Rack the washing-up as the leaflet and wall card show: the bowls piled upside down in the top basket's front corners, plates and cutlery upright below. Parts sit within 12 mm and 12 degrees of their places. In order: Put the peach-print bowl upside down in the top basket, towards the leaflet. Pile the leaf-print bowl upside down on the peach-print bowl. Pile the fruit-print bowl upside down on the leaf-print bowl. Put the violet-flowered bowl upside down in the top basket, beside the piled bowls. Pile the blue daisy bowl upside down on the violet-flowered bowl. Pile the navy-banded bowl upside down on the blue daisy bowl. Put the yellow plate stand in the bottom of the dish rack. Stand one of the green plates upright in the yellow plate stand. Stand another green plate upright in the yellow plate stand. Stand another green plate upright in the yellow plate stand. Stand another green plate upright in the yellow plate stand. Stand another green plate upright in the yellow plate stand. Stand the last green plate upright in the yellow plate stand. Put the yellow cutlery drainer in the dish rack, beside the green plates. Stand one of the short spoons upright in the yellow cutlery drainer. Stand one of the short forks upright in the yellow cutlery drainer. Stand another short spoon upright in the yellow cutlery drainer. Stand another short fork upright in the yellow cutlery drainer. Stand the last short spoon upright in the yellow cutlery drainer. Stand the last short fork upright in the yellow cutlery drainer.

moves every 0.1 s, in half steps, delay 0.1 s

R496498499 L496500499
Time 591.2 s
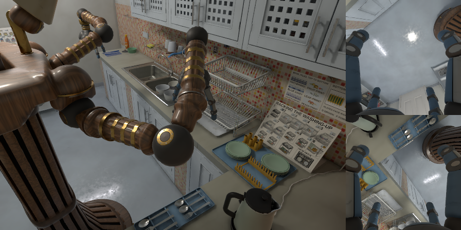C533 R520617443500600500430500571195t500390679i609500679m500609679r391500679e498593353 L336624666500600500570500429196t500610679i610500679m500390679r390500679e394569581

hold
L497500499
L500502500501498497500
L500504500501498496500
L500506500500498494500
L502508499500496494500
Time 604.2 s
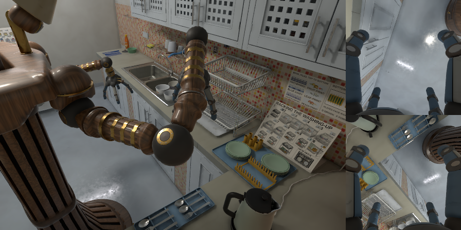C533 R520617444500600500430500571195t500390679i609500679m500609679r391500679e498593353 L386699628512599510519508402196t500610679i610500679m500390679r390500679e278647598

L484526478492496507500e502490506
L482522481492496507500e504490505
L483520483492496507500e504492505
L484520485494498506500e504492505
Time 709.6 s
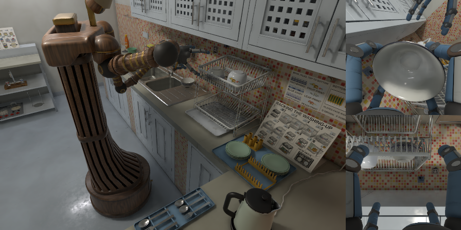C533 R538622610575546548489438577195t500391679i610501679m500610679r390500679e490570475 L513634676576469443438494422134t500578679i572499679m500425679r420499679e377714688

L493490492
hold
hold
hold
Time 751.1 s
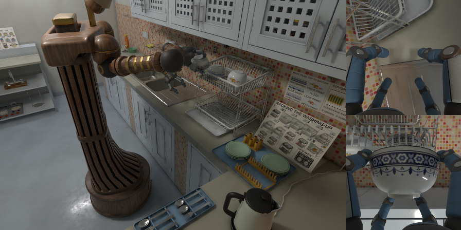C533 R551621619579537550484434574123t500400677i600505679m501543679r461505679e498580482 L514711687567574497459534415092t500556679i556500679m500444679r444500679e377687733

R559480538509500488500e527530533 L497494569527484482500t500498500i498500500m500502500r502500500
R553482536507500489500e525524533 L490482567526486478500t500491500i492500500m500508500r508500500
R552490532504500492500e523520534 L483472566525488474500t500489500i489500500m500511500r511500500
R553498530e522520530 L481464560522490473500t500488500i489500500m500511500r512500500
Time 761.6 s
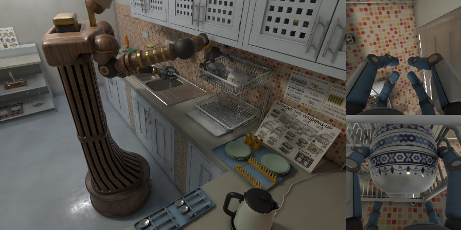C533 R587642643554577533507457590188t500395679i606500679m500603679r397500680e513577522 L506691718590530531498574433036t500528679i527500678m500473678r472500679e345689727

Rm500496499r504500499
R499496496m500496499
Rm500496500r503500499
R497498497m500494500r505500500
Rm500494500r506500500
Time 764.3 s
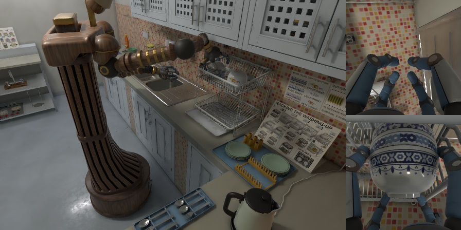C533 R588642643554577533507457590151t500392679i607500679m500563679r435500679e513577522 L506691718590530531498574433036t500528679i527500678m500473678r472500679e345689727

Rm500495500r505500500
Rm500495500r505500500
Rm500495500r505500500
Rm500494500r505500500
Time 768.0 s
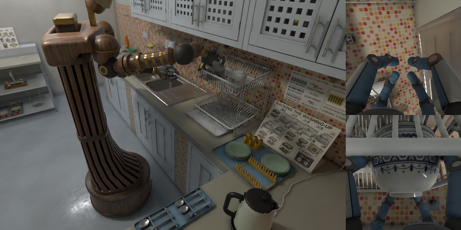C533 R585641640566562543499444583121t500402677i605503679m499542678r461503678e511581510 L506691718590530531498574433036t500528679i527500678m500473678r472500679e345689727

Rm504473488
R499506496t500518503i477497505m503479492r516498494
Rt500506501i492499502m501492498r505499498
R499506498t500499500i501500500m500501500r499500500
Rt500498500
Rt500498500i502499501m500501500r499499500
Rt500498500m501501500r498499500
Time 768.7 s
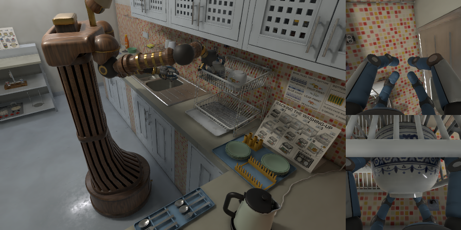C533 R585642640566562543499444583126t500399677i607504679m498545679r459504678e511581510 L506691718590530531498574433036t500528679i527500678m500473678r472500679e345689727

Rt500497500m501506500r492498500
Rt500496500i501497499m502519499r478497500
Rt500495500i501496499m502534498r463496499
Rt500494501i501495499m501538498r462498500
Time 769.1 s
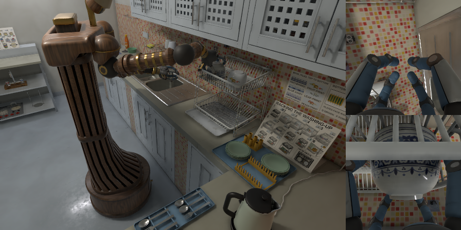C533 R585643640566562542499444583147t500395677i609502679m500562679r440501678e511581510 L506691718590530531498574433036t500528679i527500678m500473678r472500679e345689727

Rt500496502i501496500m500536500r464499500
Rm500532501r467500501
R499498496t500498500i500498500m500520501r475500500
Rt500498500m500514500r484500500
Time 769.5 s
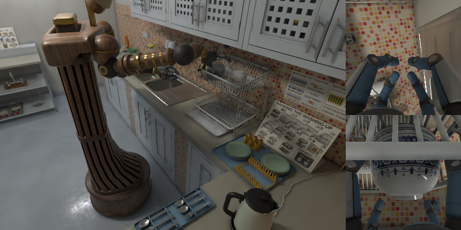C533 R585642640566562542499444583194t500390679i611499678m500604679r396500679e511581510 L506691718590530531498574433036t500528679i527500678m500473678r472500679e345689727

hold
Rt500501501
Rt500502500i498499501
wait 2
R497498499
R495494498i497500501
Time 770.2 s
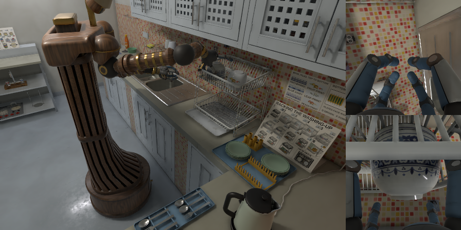C533 R585642640566562542500444583195t500390679i611499678m500610679r390500679e511581510 L506691718590530531498574433036t500528679i527500678m500473678r472500679e345689727

R487480492
R477462485501500497500
R470450481502500495500i500501500e486472479
R468444482504500492500e485472478
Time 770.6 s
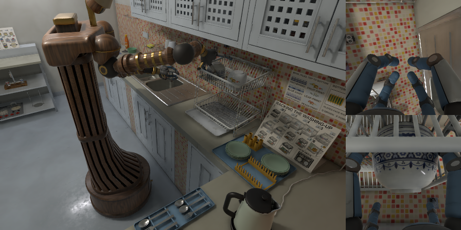C533 R582637638567561543499444583195t500390679i609499679m500610679r390500679e509577507 L506691718590530531498574433036t500528679i527500678m500473678r472500679e345689727

R462448478505500492500i501501500e485482469
R456456473507500491500e482488462
R452466468505500492500e481492460
R447476466504500492500e482496462
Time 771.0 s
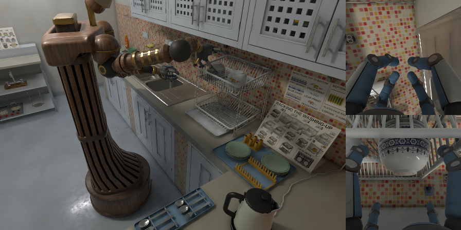C533 R573626633570555545495441580195t500390679i610500679m500610679r390500679e505573498 L506691718590530531498574433036t500528679i527500678m500473678r472500679e345689727

R442488464502500495500e482498462
R440496462503500497500e482500462
R440500462501500497500e482500462
R441500462e481500464
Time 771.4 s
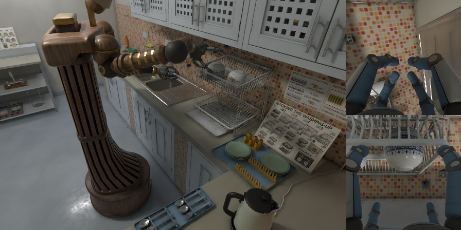C533 R561624625573551546493439579195t500390679i610500679m500610679r390500679e500572489 L506691718590530531498574433036t500528679i527500678m500473678r472500679e345689727

R445498465500500500500e480496469
R449498470e482494473
R454494472
R458492473e489514474
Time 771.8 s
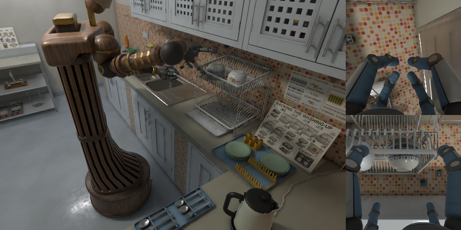C533 R549623618573551546492439579195t500390679i610500679m500610679r390500679e495571481 L506691718590530531498574433036t500528679i527500678m500473678r472500679e345689727

R458488473e493530475
R461488474e490518478
R475492484e492504490
Re497498499
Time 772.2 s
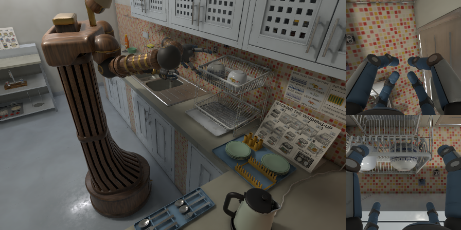C533 R541621612573551546492439579195t500390679i610500679m500610679r390500679e493574476 L506691718590530531498574433036t500528679i527500678m500473678r472500679e345689727

hold
hold
hold
hold
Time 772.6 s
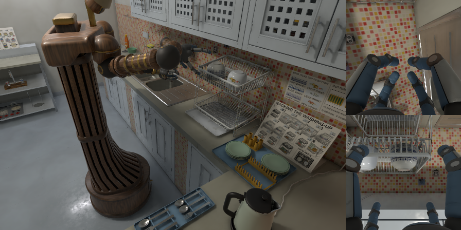C533 R541621612573551546493439579195t500390679i610500679m500610679r390500679e493574476 L506691718590530531498574433036t500528679i527500678m500473678r472500679e345689727

B500498501
B500490504
B499480508
B499469513
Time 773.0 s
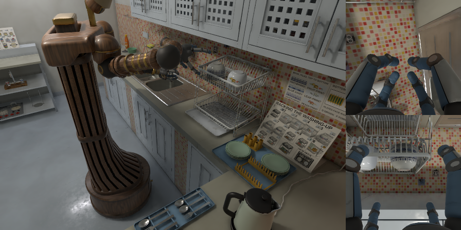C533 R541621612572551546492440579195t500390679i610500679m500610679r390500679e495574474 L506692718590530532499574433036t500528679i527500678m500473678r472500679e344689722

B499460517
B500452520
B500446522
B499441524
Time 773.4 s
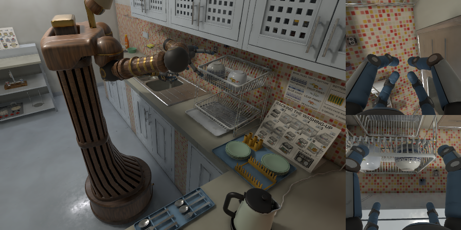C533 R545621602570551551488439578195t500390679i610500679m500610679r390500679e508574461 L504691706588530537502574433036t500528679i527500678m500473678r472500679e343689701

B499438526
B500437527
B500438526
B499440525
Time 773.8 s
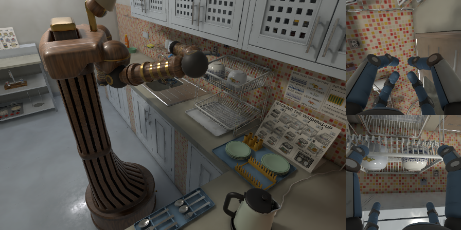C533 R552621590565551556481439577195t500390679i610500679m500610679r390500679e527574447 L503691690585530544508574434036t500528679i527500678m500473678r472500679e343689672

B499443524
B500449521
B500457518
B499466514
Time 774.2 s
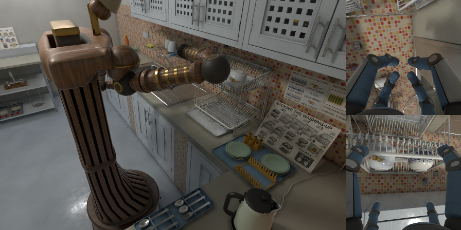C533 R560621579561551561476439575195t500390679i610500679m500610679r390500679e544574436 L504691676581530550512574434036t500528679i527500678m500473678r472500679e345689648

L495500504500500500500 B499475511
B500485506
hold
hold
